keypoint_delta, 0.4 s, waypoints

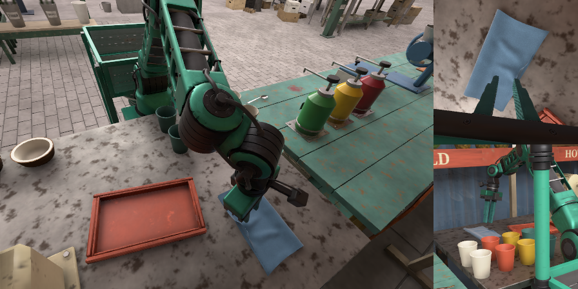R 133 489 258, 18 97 14, -64 23 -73, 30. Camera 558, 7 70 71, 100 -10 0

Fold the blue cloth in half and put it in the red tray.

R535479541452509503500498478
